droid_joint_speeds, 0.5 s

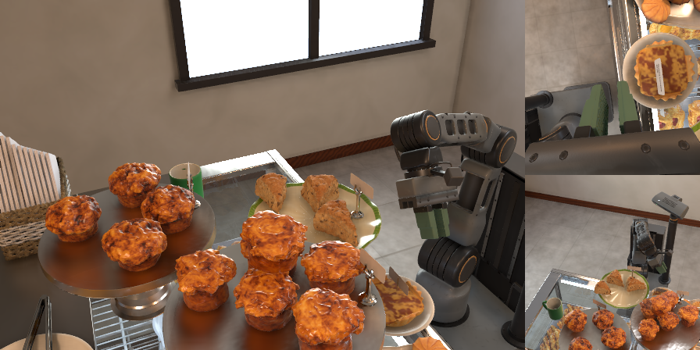R joints -19 -23 95 31 90 111, 285 179 134, 8 58 -81, 99 1 11, 15. Torso joints 503. Camera 824 757 711, -29 -81 -52, -93 36 -4

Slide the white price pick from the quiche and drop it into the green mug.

[-0.02, 0.14, -0.02, 0.07, -0.02, 0.08, 0.84, 0.000]
